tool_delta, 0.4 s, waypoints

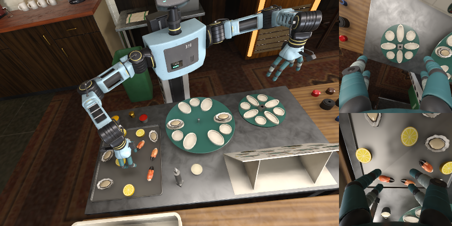R -287 696 328, 1 100 0, -9 0 100, 57, tips 19 -37 131, 19 37 131, -19 36 131, -19 -36 131. L 450 551 640, 0 100 0, -92 0 -39, 112, tips 19 66 131, 19 -66 131, -19 -66 131, -19 66 131. Base. Camera 824, -12 77 63, 99 15 0

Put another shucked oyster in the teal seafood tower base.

R658439514500501499500t500500500i500500500m500500500r500499500 L500500500 B500500500
